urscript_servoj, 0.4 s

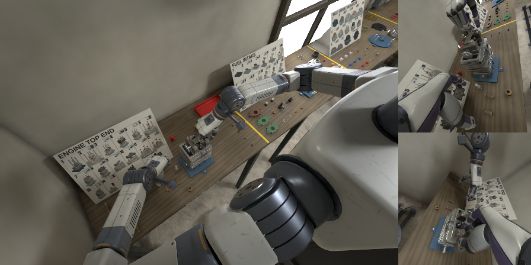R joints 53 23 -81 104 55 -56 0, 418 71 228, 0 -2 -100, 21 98 -2, 12, tips 15 27 124, 15 66 126, 7 43 74, -10 40 66, -22 39 60. L joints 20 72 -55 109 72 -29 -19, 417 296 170, 0 1 -100, -67 74 0, 81, tips 15 2 124, 24 -95 125, 6 -95 125, -10 -40 66, -22 -39 59. Torso joints 938. Base. Camera 88 344 950, 44 -31 -84, -58 -82 0
servoj([0.9198, 0.3969, -1.4119, 1.8166, 0.9621, -0.9833, 0.0031]) # right
rq_move(222) # right
set_thumb([0.015, 0.027, 0.124]) # right
set_index([0.015, 0.066, 0.126]) # right
set_middle([0.007, 0.043, 0.074]) # right
set_ring([-0.010, 0.040, 0.066]) # right
set_little([-0.022, 0.039, 0.060]) # right
servoj([0.3405, 1.2593, -0.9659, 1.9068, 1.2640, -0.5095, -0.3379]) # left
rq_move(39) # left
set_thumb([0.015, 0.002, 0.124]) # left
set_index([0.024, -0.095, 0.125]) # left
set_middle([0.006, -0.095, 0.125]) # left
set_ring([-0.010, -0.040, 0.066]) # left
set_little([-0.022, -0.039, 0.059]) # left
set_torso([0.938])
set_base([0.000, 0.000, 0.0000])

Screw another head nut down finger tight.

servoj([1.0522, 0.2628, -1.4464, 1.4805, 1.6435, -1.1855, -1.1122]) # right
rq_move(221) # right
set_thumb([0.016, 0.027, 0.124]) # right
servoj([0.3404, 1.2594, -0.9660, 1.9065, 1.2648, -0.5089, -0.3389]) # left
rq_move(38) # left
set_thumb([0.015, 0.002, 0.125]) # left
set_ring([-0.010, -0.040, 0.065]) # left
set_little([-0.021, -0.039, 0.060]) # left
set_base([0.000, 0.000, -0.0002])
